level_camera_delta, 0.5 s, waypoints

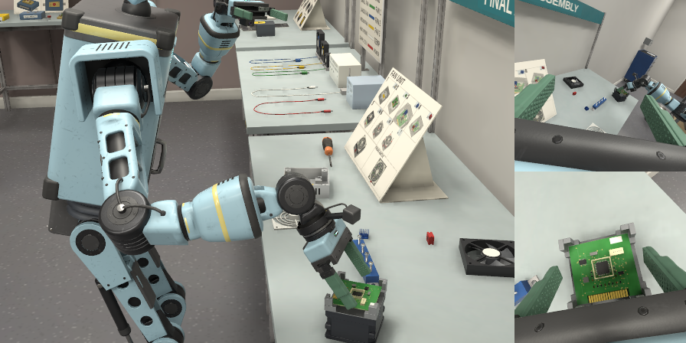R 168 660 1016, 53 82 -20, -36 1 -93, 104. L 19 295 1828, 55 7 -83, -82 -14 -55, 110. Base. Camera 756, -1 39 92, 100 2 0

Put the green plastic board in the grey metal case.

R501514500500500500500 L500500500
